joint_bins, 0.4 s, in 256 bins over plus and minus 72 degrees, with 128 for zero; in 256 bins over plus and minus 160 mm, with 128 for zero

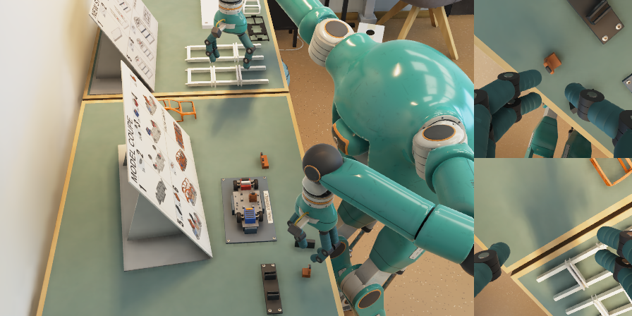R joints 118 110 -58 128 -58 104 -80, 341 -329 171, 0 1 -100, 67 -75 0, 78, tips 0 -48 145, 12 47 146, -12 47 146. L joints 106 93 -60 127 -72 94 -3, 399 268 84, -1 1 -100, 42 -91 -1, 20, tips 0 19 145, 12 -18 147, -12 -18 146. Torso joints 376. Base. Camera 827 895 1002, -28 -68 -67, -93 38 1

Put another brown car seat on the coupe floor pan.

128 128 128 128 128 128 128 158 128 128 128 128 128 128 128 128 128 119 129 125 129 120 120 118 42 128 128 128 128 128 128 128 128 128 128 128 128 128
